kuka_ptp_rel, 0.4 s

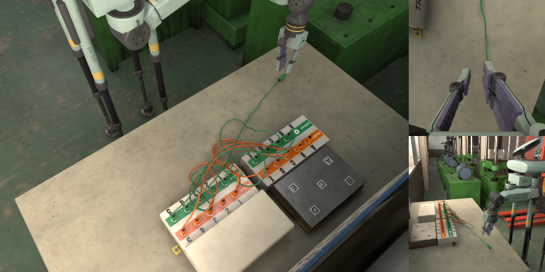R joints -95 108 91 82 60 84 93, 622 413 108, 18 -17 -97, -97 -18 -15, 21. Torso joints 618. Base. Camera 1114 -344 1009, -41 32 -86, 60 80 1

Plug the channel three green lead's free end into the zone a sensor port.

PTP_REL {A1 2.13, A2 2.00, A3 1.52, A4 5.07, A5 13.05, A6 2.96, A7 -8.94}
